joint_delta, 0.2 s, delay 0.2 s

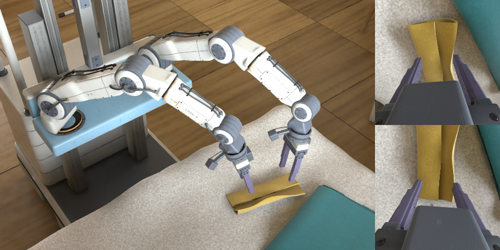R joints -32 54 66 10 47 -47, 782 166 104, 12 23 -97, 95 -30 5, 54. L joints 15 55 63 10 65 52, 822 296 103, -1 -16 -99, 95 -30 4, 54. Torso joints 452. Camera 1542 -550 1322, -61 41 -68, 58 81 -4

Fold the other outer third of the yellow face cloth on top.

R502556500536466472494 L504540534490444494494
